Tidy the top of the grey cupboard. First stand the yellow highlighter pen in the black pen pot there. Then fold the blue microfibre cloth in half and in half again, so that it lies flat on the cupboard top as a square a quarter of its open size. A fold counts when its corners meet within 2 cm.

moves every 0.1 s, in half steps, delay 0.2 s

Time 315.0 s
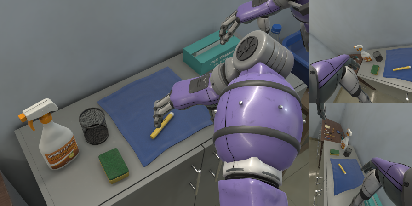C550 R561640426500600500402500521096t515488623i521606624m504606625r487607622e622651447 L518632356500600500598500479096t515512623i521394624m504394625r487393622e532605278

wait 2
Li501500500r500511501
Li502500500m501500500r500542494
Lm502500500r502564467
Li502500500r503552448
Lr503525455
Lr501503475
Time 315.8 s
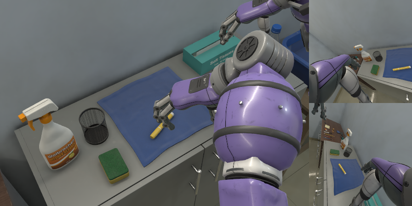C550 R561640426500600500402500521096t515488623i521606624m504606625r487607622e622651447 L518632356500600500598500479096t515512623i523395624m505394625r488449604e532605278

Lr500500492
Li500502501r500499496
L495514512502502500500t500494501i500509501m500506500
L489534529502506500500t500489501i500514501m500512500r500500499
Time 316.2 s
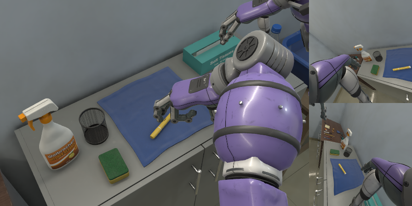C550 R561640426500600500402500521096t515488623i521606624m504606625r487607622e622651447 L518632356500600500598500479096t515512623i524395624m506394625r490460567e532605278

L483556547504512498500t500489501i500512500m500512500
L479566554506514499500t500487500i500510499m500512500
L476572560506514499500t500487500i500511500m500512500
L476574564506516499500t500487500i500512500m500512500
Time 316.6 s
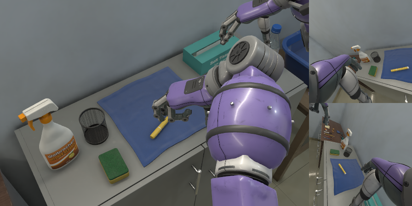C550 R562640426500600500402500521096t515488623i521606624m504606625r487607622e622651447 L515640362501600502596500474079t515501624i524409625m506406625r490460566e528611282

L473580568506516497500t500487500i500513500m500512500e479548534
L473580568508516497500t500489500i500511500m500512500e482546536
L473582568508516499500t500490500i500505500m500507500
L473580568508516499500t500498500i500503500m500505500
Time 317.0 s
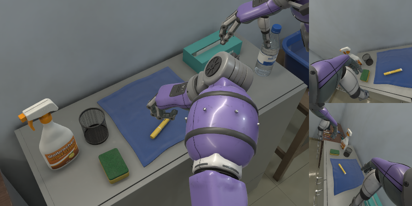C550 R562640426500600500402500521096t515488623i521606624m504606625r487607622e623650447 L510656376503600506593499463048t515486624i524424625m506420625r490460566e524620290

L473580566506516497500t500498500m500503500
L473582568506516497500t500498500i500503500
L473582568508516497500t501488498i499507499m500506498r500500498
L474582564508516499500t500498500i500501500m500502500r500499500e500556542
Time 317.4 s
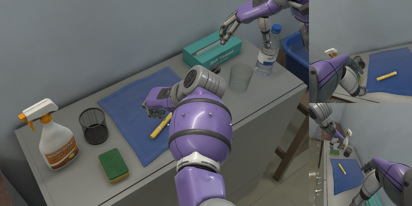C550 R562640426500600500402500521096t515488623i521606624m504606625r487607622e622651447 L505672389506599509588499453037t515480624i524428625m506428625r490460566e521632298

L479582554506514499500t500501500i500498500m500499500r500500501e504550539
Re498500500 L482580544506510499500r500500501
L487572531504506498500
L492568517502504500500
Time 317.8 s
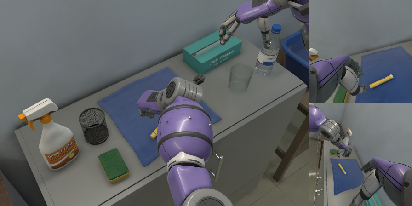C550 R562640426500600500402500521096t515488623i521606624m504606625r487607622e622651447 L500689402509599512583499444032t515476624i524430625m506429625r490460566e522643306

L497542508e500536504
L498524502
hold
hold
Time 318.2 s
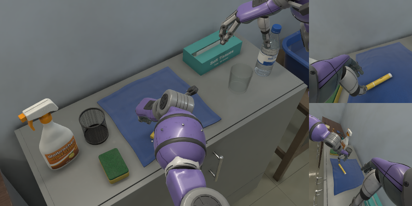C550 R562640426500600500402500521096t515488623i521606624m504606625r487607622e622651447 L499700405510599514581500441034t515478624i524429625m506428625r490460566e522651308

L500502500
L500518500
L500536500
L498548500
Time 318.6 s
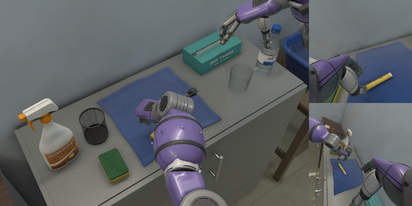C550 R562640426500600500402500521096t515488623i521606624m504606625r487607622e622651447 L499702405510599514581500442034t515478624i524429625m506428625r490460566e522652308

L498550500e500544500
L500548500
L500542500
L500532500
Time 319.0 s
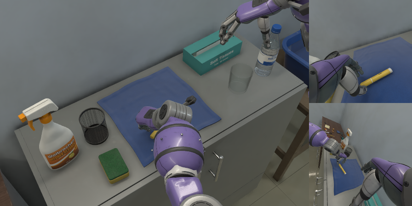C550 R561640426500600500402500521096t515488623i521606624m504606625r487607622e623650447 L498712405510599514581500442034t515478624i524429625m506428625r490460566e522659309

L500526500
L500514500
hold
hold
